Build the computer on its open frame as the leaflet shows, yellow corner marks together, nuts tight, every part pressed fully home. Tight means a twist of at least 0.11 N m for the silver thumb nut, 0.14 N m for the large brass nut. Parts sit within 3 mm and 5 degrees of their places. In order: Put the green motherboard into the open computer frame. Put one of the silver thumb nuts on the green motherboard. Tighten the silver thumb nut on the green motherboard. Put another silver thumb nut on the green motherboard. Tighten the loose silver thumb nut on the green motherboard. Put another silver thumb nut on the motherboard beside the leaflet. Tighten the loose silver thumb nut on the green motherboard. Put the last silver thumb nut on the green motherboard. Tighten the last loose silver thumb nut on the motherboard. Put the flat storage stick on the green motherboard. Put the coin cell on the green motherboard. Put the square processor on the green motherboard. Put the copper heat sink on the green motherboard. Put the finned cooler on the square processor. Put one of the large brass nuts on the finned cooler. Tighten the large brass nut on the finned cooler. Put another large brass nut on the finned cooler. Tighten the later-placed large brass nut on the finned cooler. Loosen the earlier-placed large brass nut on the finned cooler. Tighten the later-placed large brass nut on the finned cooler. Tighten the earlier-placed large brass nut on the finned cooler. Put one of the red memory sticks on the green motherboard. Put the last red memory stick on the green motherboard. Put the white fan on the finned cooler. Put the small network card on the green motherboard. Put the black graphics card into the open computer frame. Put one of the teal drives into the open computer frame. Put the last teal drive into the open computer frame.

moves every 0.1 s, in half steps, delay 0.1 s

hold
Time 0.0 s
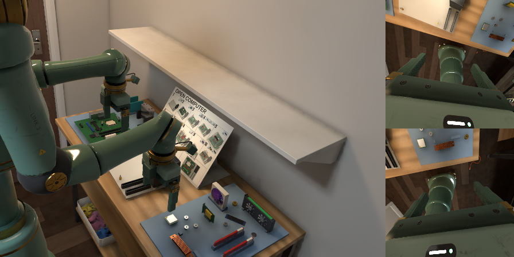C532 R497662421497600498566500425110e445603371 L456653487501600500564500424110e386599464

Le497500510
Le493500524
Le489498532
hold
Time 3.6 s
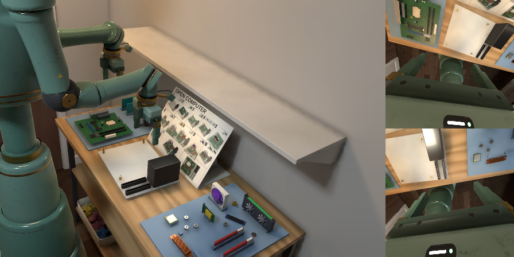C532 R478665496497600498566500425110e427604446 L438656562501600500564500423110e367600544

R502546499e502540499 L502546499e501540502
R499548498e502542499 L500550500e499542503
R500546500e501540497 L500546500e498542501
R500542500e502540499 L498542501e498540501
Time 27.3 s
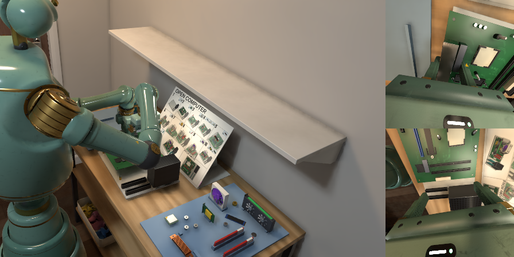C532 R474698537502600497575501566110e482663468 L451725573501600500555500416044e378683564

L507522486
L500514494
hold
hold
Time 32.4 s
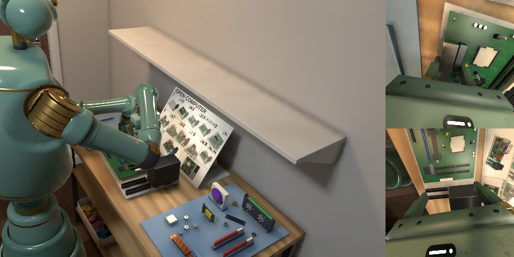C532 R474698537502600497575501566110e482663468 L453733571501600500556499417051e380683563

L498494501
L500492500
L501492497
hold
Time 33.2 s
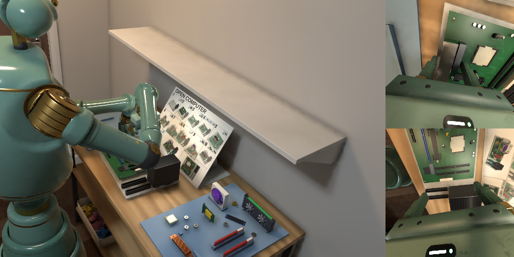C532 R475698537502600497575501567110e482663468 L453732571501600500556499417058e380683563

R534502456 L500470500
R544504444 L498462501
R548502438500498500500 L500458500
R548502438e510502440 L494460502
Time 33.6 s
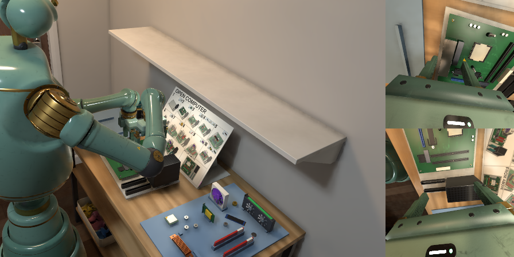C532 R483699527502600497575500567110e486663458 L453725571501600500556499417058e381683563

R548500438498498501500 L469466514501498502500
R548500436 L444470527501496502500e459510523
R543500435 L432472534500496500500e440502554
R544502437499498498500 L430472536e432488577
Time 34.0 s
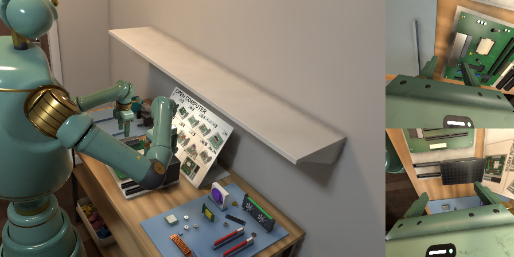C532 R494699513502600497574501568110e488662444 L445717575501600500557499418058e377684564

R546504437 L432472534501496502500e429472586
R548506436500498500500 L433476531499496503500e428462585
R542516438 L434486535498496501500e430462573
R535526441498498501500 L439494541498496501500e432464557
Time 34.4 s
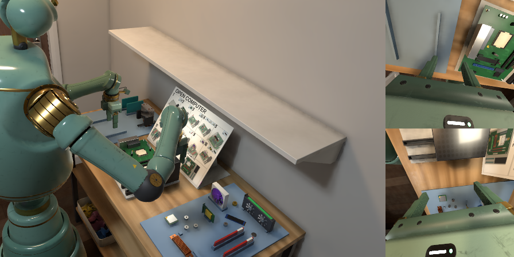C532 R504700499502600497573500569110e487662431 L431712582502600501559500419058e362679581

R534532445 L441498545
R538532448499498498500e478516466 L441496547498496501500
R537536447499496498500 L442498544
R535538447 L443498542501496502500
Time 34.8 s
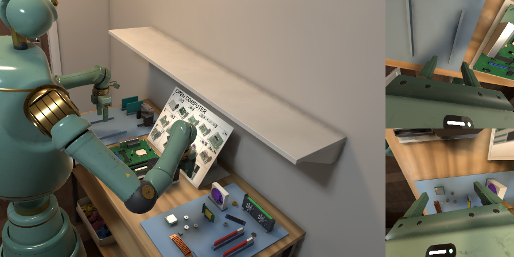C532 R512707487502600497571501570110e483665422 L418711592502600500561499421058e347674590

R538536448500498500500 L442498543501496502500e448488504
R539534448 L440498543
R539534446499498498500 L442500544500496500500
R535532447 L447498545e455488501
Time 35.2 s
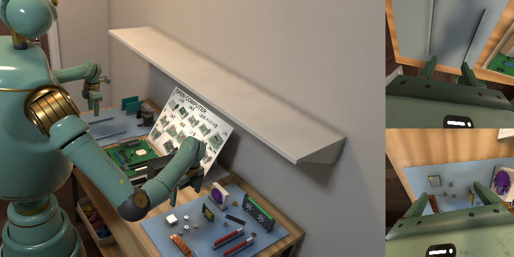C532 R521716476501600497570501571110e480666416 L405711602501600500563499422058e335671591

R527526459499498498500 L458498534
R519518471 L470500523501498502500
R509508486 L485500512
L495500504
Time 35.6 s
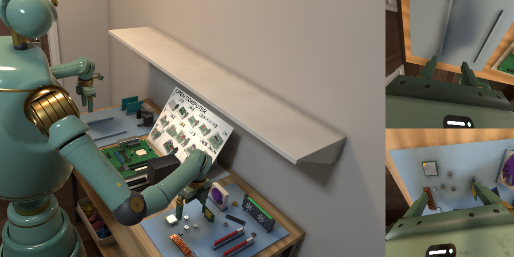C532 R526721468502600497569501572110e478667413 L397711608501600500564500423058e327669591

hold
hold
hold
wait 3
R498500501500492500496e495506504
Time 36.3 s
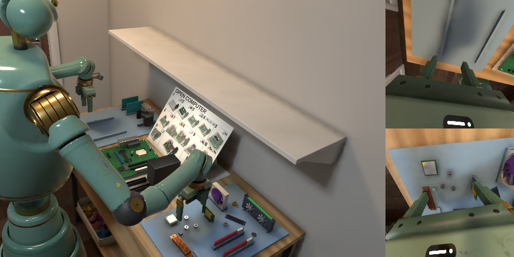C532 R526721468502600496569501572110e478667413 L397711608501600500564500424058e327668591

R499502503502484499489
R497504503502476499500
R495506504500470500492
R495506504500466500500
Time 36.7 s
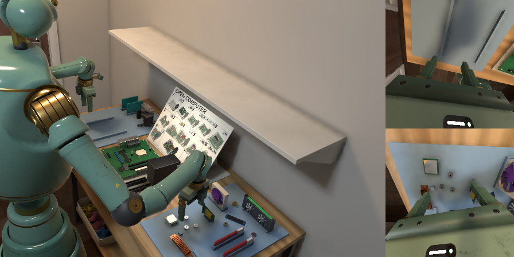C532 R525722468503600497558500581091e477667413 L397711608501600500564500423058e327668591

R495506504500466500492
R497506503500466500500
R497506503500466500492
R498506505500466500500
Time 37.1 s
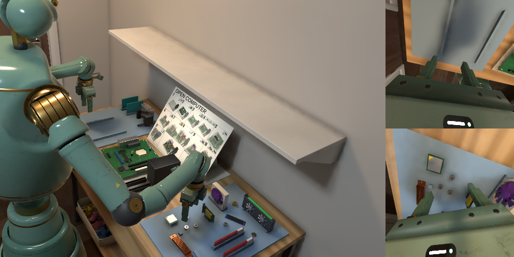C532 R525723470503600498535501594075e477668414 L397711608501600500564500424058e327668591

R498506505500466500492
R497506503500466500500
R497508503500466500492e495508504
R497508503500466500500
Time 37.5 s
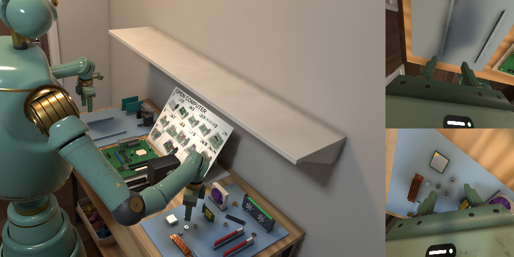C532 R524725471504600499509501600059e477668414 L397711608501600500564500424058e327668591

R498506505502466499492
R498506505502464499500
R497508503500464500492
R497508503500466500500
